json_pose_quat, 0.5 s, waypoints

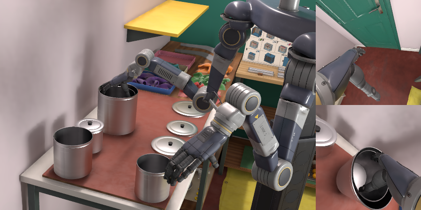R 440 -493 151, -8 -5 -100, 81 -58 -4, 96, tips 16 -3 124, 20 116 115, 4 120 114, -12 123 111, -29 118 91. L 455 301 301, 0 0 -100, -98 -19 0, 96, tips 15 29 113, 21 -123 113, 4 -123 114, -13 -124 111, -29 -119 91. Base. Camera 896 1106 910, -34 -84 -42, -94 33 9
{"right": {"position": [0.440, -0.493, 0.151], "rotation": [0.003, 0.887, 0.459, -0.046], "gripper": 0.096, "thumb": [0.016, -0.003, 0.124], "index": [0.020, 0.116, 0.115], "middle": [0.004, 0.120, 0.114], "ring": [-0.012, 0.123, 0.111], "little": [-0.029, 0.118, 0.091]}, "left": {"position": [0.455, 0.301, 0.301], "rotation": [0.002, 0.770, -0.638, 0.001], "gripper": 0.096, "thumb": [0.015, 0.029, 0.113], "index": [0.021, -0.123, 0.113], "middle": [0.004, -0.123, 0.114], "ring": [-0.013, -0.124, 0.111], "little": [-0.029, -0.119, 0.091]}, "base": [0.000, 0.000, 0.000]}

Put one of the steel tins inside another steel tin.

{"right": {"position": [0.445, -0.496, 0.153], "rotation": [0.021, 0.887, 0.461, -0.036], "gripper": 0.088, "thumb": [0.016, 0.008, 0.125], "index": [0.021, 0.106, 0.120], "middle": [0.004, 0.114, 0.118], "ring": [-0.012, 0.117, 0.115], "little": [-0.028, 0.113, 0.096]}, "left": {"position": [0.456, 0.301, 0.301], "thumb": [0.014, 0.030, 0.113], "ring": [-0.012, -0.123, 0.111], "little": [-0.029, -0.120, 0.089]}}
